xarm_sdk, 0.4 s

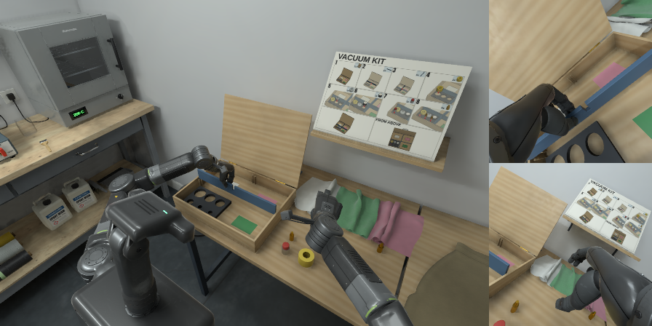R 577 -176 239, 42 27 -86, 88 12 47, 79, tips 14 0 124, 24 93 125, 6 93 125, -10 40 66, -21 39 60. L 635 258 107, -3 -1 -100, -99 10 3, 3, tips 14 -36 124, 21 -54 125, 5 -53 125, -12 -51 122, -27 -49 108. Base. Camera -26 -366 903, 63 49 -60, 58 -81 -6
right.set_servo_cartesian([577.2, -176.3, 239.1, 151.6, -10.5, 103.6])
right.set_gripper_position(695)
right.move_thumb(14.5, -0.4, 124.4)
right.move_index(23.7, 93.0, 125.2)
right.move_middle(6.4, 93.3, 125.4)
right.move_ring(-10.0, 40.1, 66.1)
right.move_little(-21.1, 39.1, 59.7)
left.set_servo_cartesian([635.5, 258.5, 107.1, 178.5, -0.9, -95.9])
left.set_gripper_position(23)
left.move_thumb(14.2, -35.5, 124.4)
left.move_index(20.5, -53.6, 124.9)
left.move_middle(4.9, -52.7, 125.0)
left.move_ring(-12.4, -50.8, 121.7)
left.move_little(-26.7, -48.9, 108.0)
base.move(0.0, 0.0, 0.0)

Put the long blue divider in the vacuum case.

right.set_servo_cartesian([577.1, -176.4, 239.1, 151.6, -10.5, 103.6])
right.set_gripper_position(696)
right.move_thumb(14.6, -0.3, 124.4)
right.move_index(23.6, 93.7, 125.1)
right.move_middle(6.4, 93.4, 125.4)
right.move_ring(-10.1, 40.1, 66.0)
right.move_little(-21.6, 39.1, 59.2)
left.set_servo_cartesian([635.0, 258.8, 102.6, 178.5, -1.0, -95.8])
left.set_gripper_position(0)
left.move_thumb(15.1, -75.5, 103.4)
left.move_index(19.4, -28.8, 111.1)
left.move_middle(4.5, -43.6, 120.6)
left.move_ring(-11.3, -45.3, 119.6)
left.move_little(-25.9, -47.6, 107.5)
